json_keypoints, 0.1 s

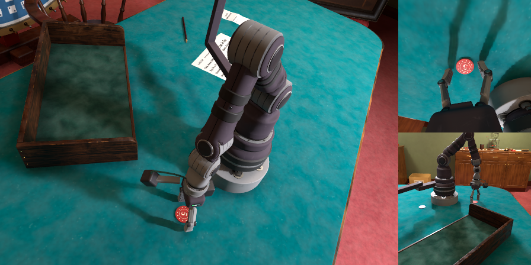R 151 118 18, 0 0 -100, 0 -100 0, 55. Camera 291 346 568, -30 -60 -74, -95 23 20
{"arm": {"points": [150.9, 117.6, 138.4, 150.8, 155.1, 18.3, 150.8, 80.1, 18.4]}}

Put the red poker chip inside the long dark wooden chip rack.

{"arm": {"points": [150.5, 116.7, 134.5, 150.5, 154.2, 14.5, 150.6, 79.2, 14.5]}}
